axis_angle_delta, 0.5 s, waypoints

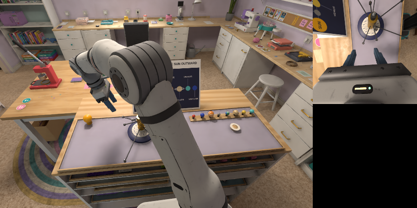R 538 282 187, 1 -32 -95, -100 -3 0, 55. Base. Camera 6 140 658, 73 -8 -67, -11 -99 0

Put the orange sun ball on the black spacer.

position: 1.9 7.0 -1.9; rotation: 0.21 0.08 0.98 34.8; gripper: 6.2
base: 0.0 0.0 0.0
